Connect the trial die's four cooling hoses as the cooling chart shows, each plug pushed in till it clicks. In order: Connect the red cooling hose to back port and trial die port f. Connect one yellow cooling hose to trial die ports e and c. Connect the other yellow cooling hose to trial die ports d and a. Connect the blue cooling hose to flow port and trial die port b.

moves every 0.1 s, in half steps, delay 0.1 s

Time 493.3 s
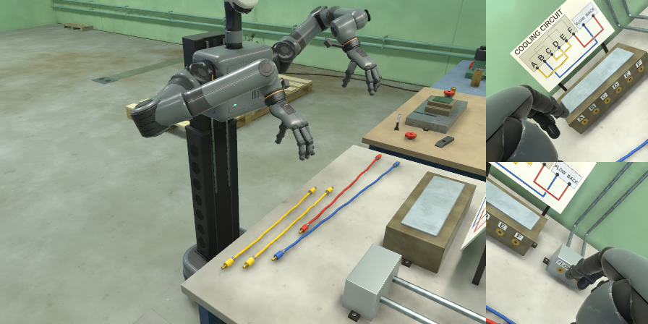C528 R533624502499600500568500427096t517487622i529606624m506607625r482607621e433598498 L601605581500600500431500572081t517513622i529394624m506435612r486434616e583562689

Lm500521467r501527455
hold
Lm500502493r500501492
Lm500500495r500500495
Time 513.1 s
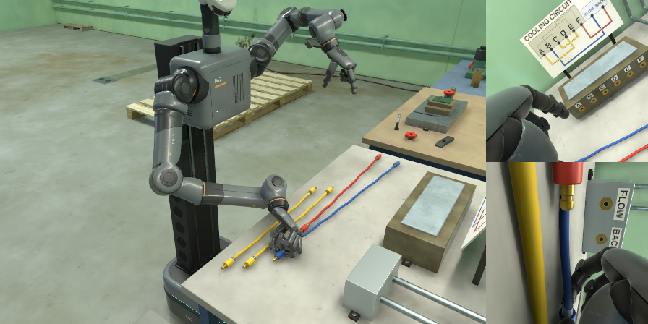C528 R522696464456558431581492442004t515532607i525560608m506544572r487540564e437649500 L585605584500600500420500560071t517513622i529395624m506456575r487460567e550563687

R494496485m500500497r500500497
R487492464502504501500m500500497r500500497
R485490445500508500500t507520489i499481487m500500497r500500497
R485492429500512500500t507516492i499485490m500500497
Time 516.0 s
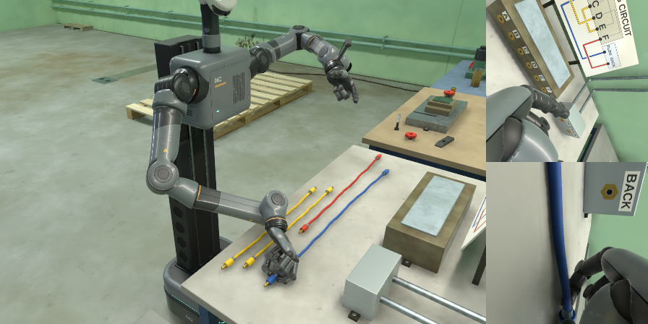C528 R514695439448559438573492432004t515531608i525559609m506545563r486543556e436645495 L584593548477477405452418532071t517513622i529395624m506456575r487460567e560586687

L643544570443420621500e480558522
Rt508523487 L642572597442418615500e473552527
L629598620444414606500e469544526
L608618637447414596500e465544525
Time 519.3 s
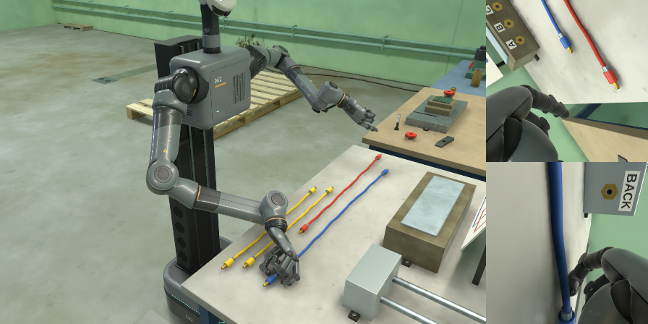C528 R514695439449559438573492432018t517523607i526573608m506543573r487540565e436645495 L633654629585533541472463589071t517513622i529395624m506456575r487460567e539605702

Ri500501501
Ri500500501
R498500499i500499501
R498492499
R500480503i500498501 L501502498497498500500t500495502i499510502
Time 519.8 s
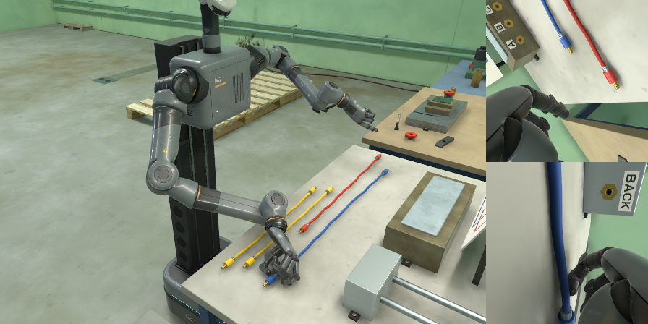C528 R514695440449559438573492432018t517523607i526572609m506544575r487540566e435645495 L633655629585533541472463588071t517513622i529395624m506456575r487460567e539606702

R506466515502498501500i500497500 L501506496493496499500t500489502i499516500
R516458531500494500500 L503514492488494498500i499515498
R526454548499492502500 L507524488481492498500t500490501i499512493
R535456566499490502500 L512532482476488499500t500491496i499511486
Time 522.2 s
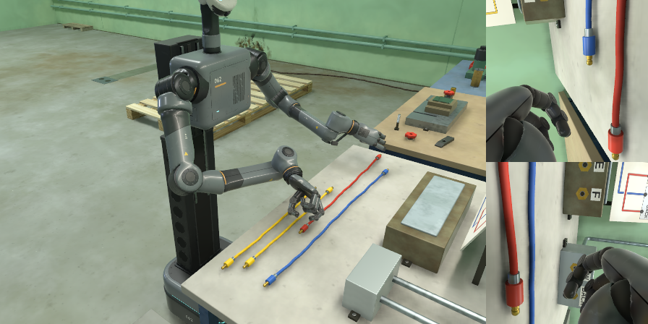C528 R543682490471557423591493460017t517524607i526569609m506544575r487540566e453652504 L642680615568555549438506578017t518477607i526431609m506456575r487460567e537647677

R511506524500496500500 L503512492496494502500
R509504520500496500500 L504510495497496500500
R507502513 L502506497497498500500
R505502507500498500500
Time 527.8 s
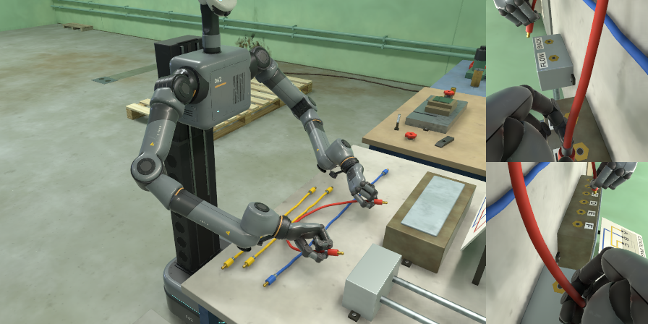C528 R551680439559552438576491565000t513547604i523540603m506545563r486543556e430638490 L603680504573552457546508588004t515468608i525442610m506455563r486457556e563644631

R508502486500482500500t507511494i500493494 L458502428498522499500t509475484i498525479
R506502489500486500500 L465502444500516500500
R503500492498490499500 L476500463500512500500
R500500497500494500500t507512493r500500501 L486500479t509476486i498523481
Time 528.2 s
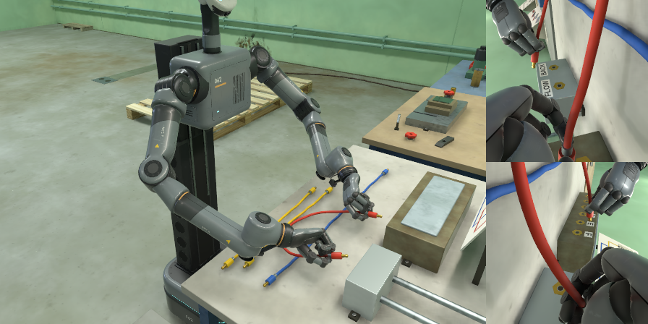C528 R552680437566551445568491573000t513547604i523540604m506545563r486543556e434639490 L596680491568551447557508582004t515468608i525442610m506455563r486457556e563641621

R500498500 Lt509480488i499520484m500500499r500500499
Lt508484491i499517488m500499498r500499498
L499500502t507488493i499514490m500499499
Lt505488493r500500499
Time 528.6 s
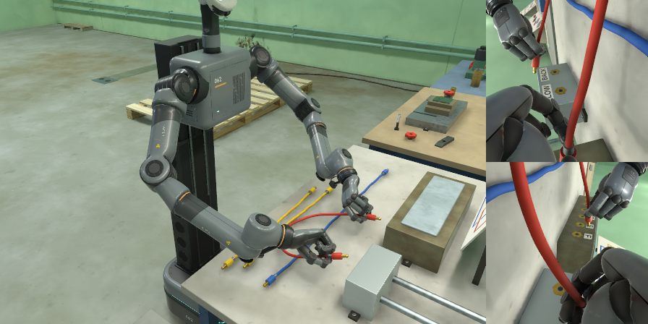C528 R553680437567551446567491574000t513547604i523540604m506545563r486543557e435639490 L595680490567551447558508581005t519469609i525442610m506454562r486456555e563641620

Li499513491m500501501r500500501
hold
R491498495500506500500 L503498510500496500500
R480498489500512500500 L507494521499488502500
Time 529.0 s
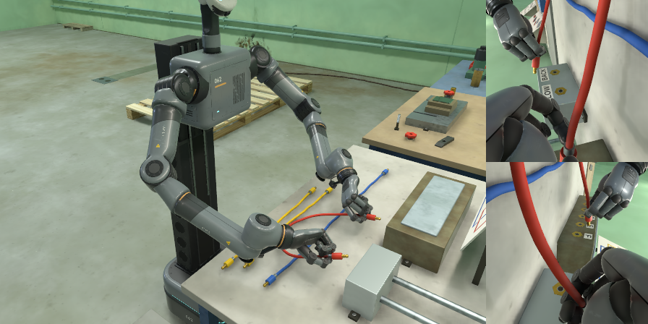C528 R552680436565551445568491573000t513547604i523540604m506545563r486543557e434638490 L595680491568552448557509582005t520470608i525442609m506455562r486456556e563642621

R465494483500520500500 L514490534499478502500
R451492474500528500500 L517488546500470503500e481526531
R446492472503532500500 L516488554500466503500t503484493i499515490m500500501r500501500
R443494475503534500500 L516490556500464500500t503482491i499517488
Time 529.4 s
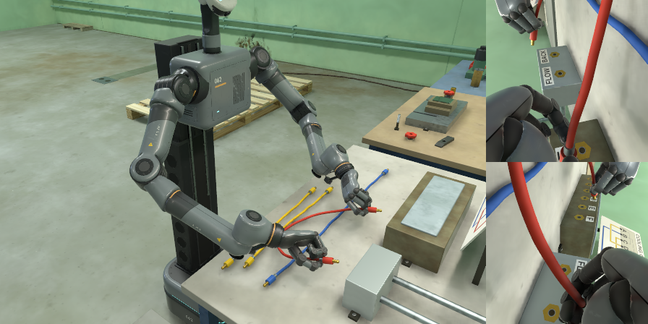C528 R542679431554552434581491558000t513547604i523540604m506545563r486543557e425637490 L599678500576553462539510592005t520470608i525442609m506455563r486456556e559647627

R443496475502536501500t507513492i499491492 L515492558500462500500t503479489i499519486
R443498478502536501500t507512493 L511494557500462503500t504477487i499521484
R444500484502536501500t507514491i499490491 L506500553500462503500t504474486i498523482
R444502487502534501500t507513492i499491492 L505502552500462500500t505474485i499523481
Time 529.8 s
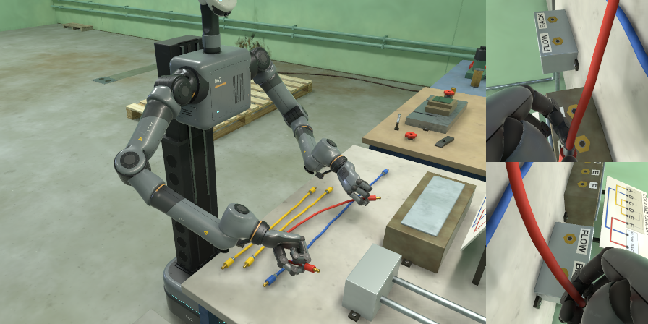C528 R529678426533553422594491534000t513547604i523540604m506545563r486543557e415629489 L602677514582555485512510599005t519470608i525442609m506455563r486457556e551654632

R446506491502534501500t508515490i499489490 L500504551500462500500
R448510492501536498500t508517488i499487487 L496508550502462501500t505474484
R448512495502536501500t508518487e485470493 L494512549502462501500
R449514500502534501500e489474494 L490514545502462501500
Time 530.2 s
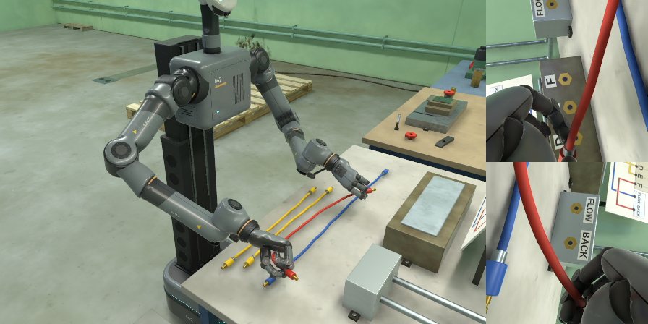C528 R517680424512555417599490508000t513548604i523540603m506545563r486543557e410622488 L601679526583555508484510598005t518470608i525442609m506455563r486457556e543659632

R452514503502534501500e492490501 L486514543500462503500
R453520508502536501500e493504505 L484516543500462503500
R456518511502536501500e497512508 L481518541502462501500
R457520512502534501500i499488489 L477522538502464501500
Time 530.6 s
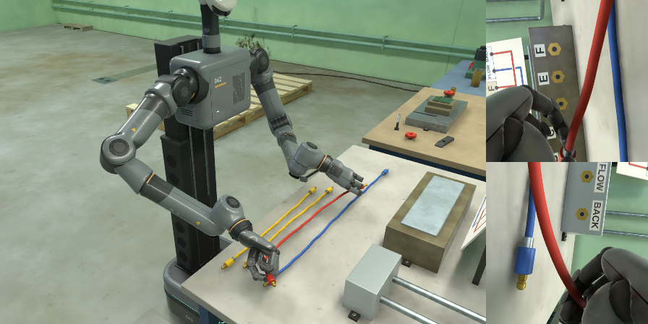C528 R505684426489556418598491481000t513548604i523539602m506546563r486543557e408622488 L598683536576557531456509590004t518469608i525442609m506455563r486457556e535662630

R460522515502534501500 L477522535500464503500e486504482
R462524516502534501500t508516489i499489490 L478524534500464503500t506476485i499522482e501498483
R468526515502530501500 L480522528502470501500t506475485i498523482e508496483
R476530511502522501500t508517489 L483522522502476501500t506474484i498524481e510494487
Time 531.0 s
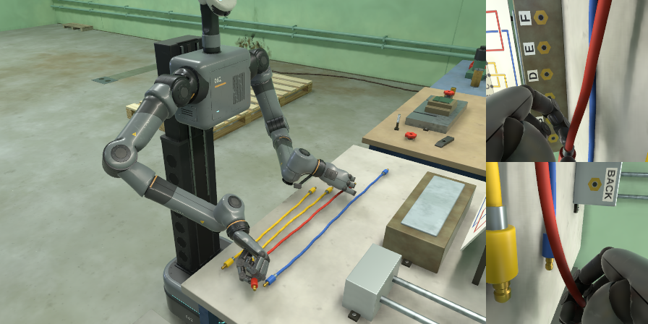C528 R496689429470557424590491458000t513548604i523539602m506546563r486543557e409627491 L592688544565558549435508576004t517469608i525442609m506455563r486457556e534662627

R487528507500514503500t506507499i500499501m500499503r500499502 L490518513502484501500e512494492
R495522503t500483511i502523513m500499504r500497506 L496512505e511496496
R499514502t503464513i504544516m500499510r500499507 L500506503t506476486i498522482e507498501
R500508500t503461511i504544513m500499506r500498507 L500504503t506480489i499519486m500499499r500499499
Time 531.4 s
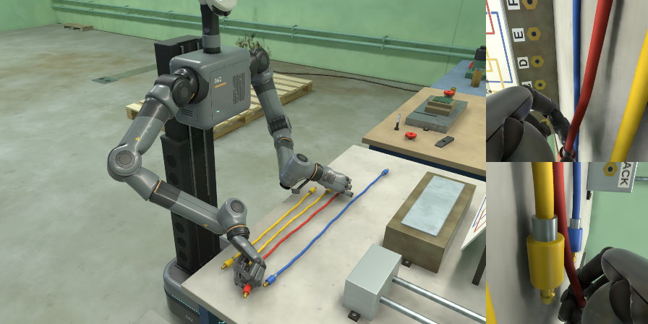C528 R494694430464557426587492452000t513538613i524554613m506544567r487541561e410631493 L591691546561558554430507571004t517469608i525442610m506455563r486457556e536661626

Rt504469505i504541506m500500506r500499505 Lt506484492i499516489m500499498
Rt502486501i503531501m500500504 Lt505488494i499513491
Ri502523499 Lm500501500
Ri501515499 Lr500500501
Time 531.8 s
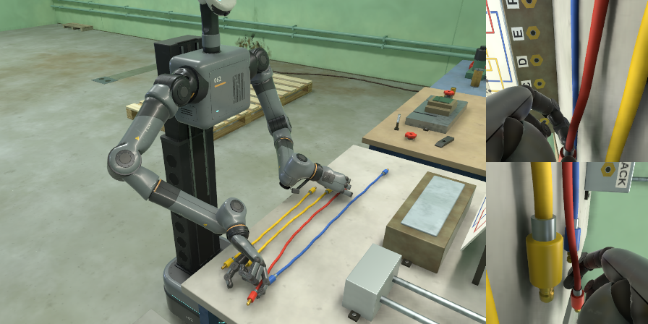C528 R494694430465556425587491452045t517508618i528594618m506544574r487540566e410631493 L591691546561558554430507571005t519470608i525442610m506454562r486456555e536661626

Ri501507499
Ri500501501
Rt501499500i500497501
Ri499495502
Rt501499501i499492502
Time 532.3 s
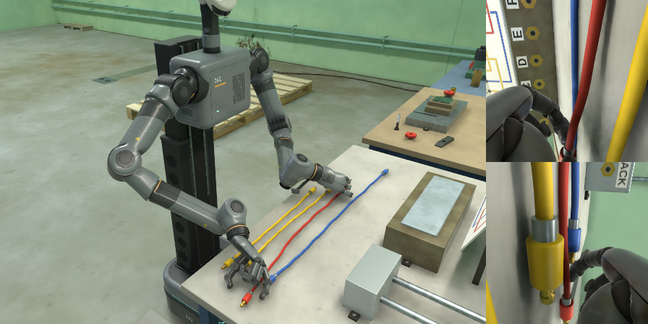C528 R494694430465556425587491452048t516507618i528598619m506544575r487540566e410631493 L591691546561558554430507571005t519470608i525442609m506455562r486456556e536661626

R497510500503500502500i499490502
R497510500i499489501
Rt502500500i499488501
Ri499488500
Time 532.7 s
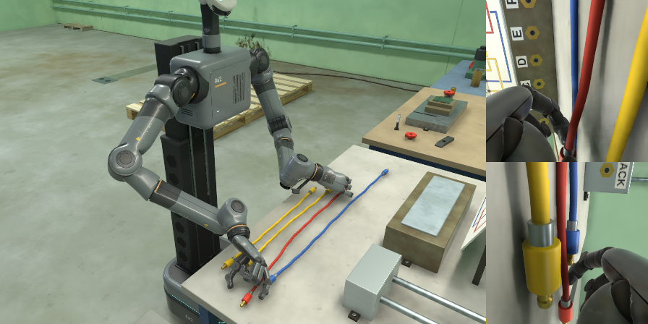C528 R495693430465557425587491452046t516506619i528593620m506544575r487540566e410631493 L591691546561558554430507571005t519470608i525442609m506455562r486456556e536661626

Ri499488500
Ri499489500
Ri499491500
R497512500
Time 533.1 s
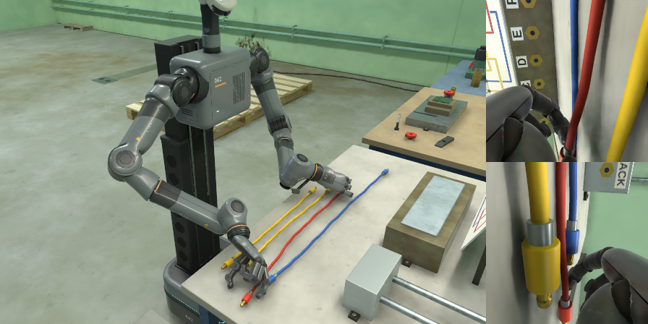C528 R495693430465557425587491452042t517506619i527585620m506544575r487540566e410631493 L591691546561558554430507571005t519470608i525442609m506455562r486456556e536661626

R500512497i499494499
R507512495
R512512492t501501499
R515510491i500498500
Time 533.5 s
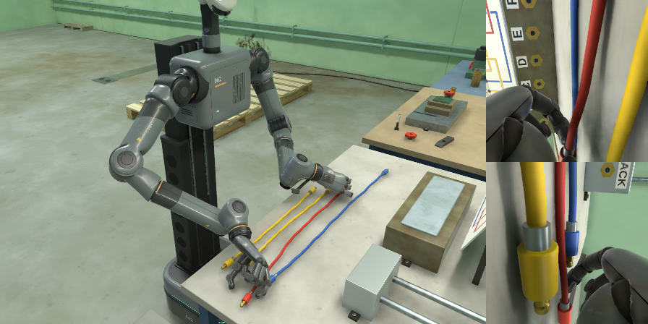C528 R496693429464557426587491452039t517506618i527579619m506544575r487540566e412632492 L591691546561558554430507571005t519470608i525442609m506455562r486456556e536661626

R516506490i500502501
R515496491i501506501
R509484495t500503497i501505496
R502474497t500509490i500497490
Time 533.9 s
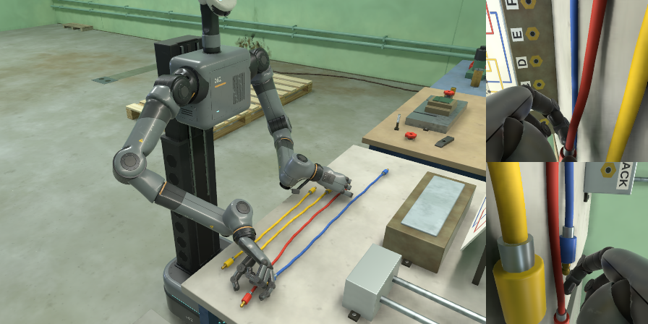C528 R499692427464557426587492452039t518507617i527581618m506544575r487540566e414632492 L591691546561558554430507571005t519470608i525442609m506455562r486456556e536661626

R496470502t499512491i499492491
R493476505t499511493i499490494
R492484504t500506499i500498500 Lt501487494i499512492m500500501r500501500
R489490504t501511497i499490496m500500498r500501499
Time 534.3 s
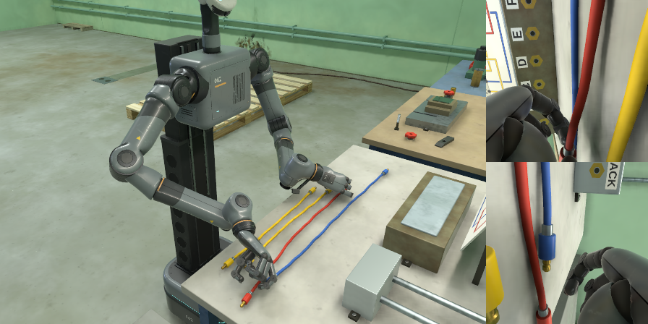C528 R498687428464557426587492452022t517520608i526572609m506544575r487540566e412630491 L591691546561558554430507571005t519470608i525442609m506455563r486457556e536661626

R491490505t500500499i500498500m500499500r500501500
R489490507t500501499i500497499m500500501e491484495
R489490507i500498500m500500501r500500501
R491492505t501509498i499489496m500500498r500500498
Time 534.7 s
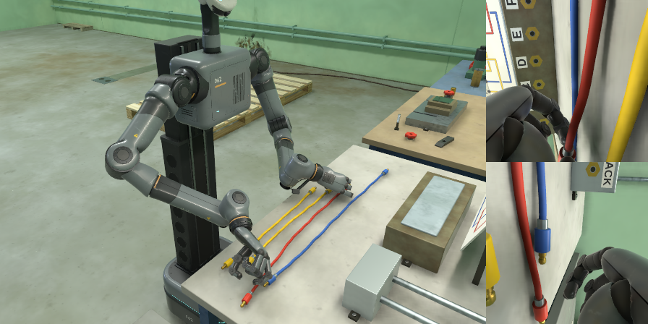C528 R495685429464557426587492452017t517523607i526568608m506544575r487541566e409627490 L591691546561558554430507571005t517470608i525442609m506455563r486457556e536661626

R491494505t500501500i500500501m500500499r500499500
R493494502i500504502m500500501
R494496501m500500501
Rr500500501
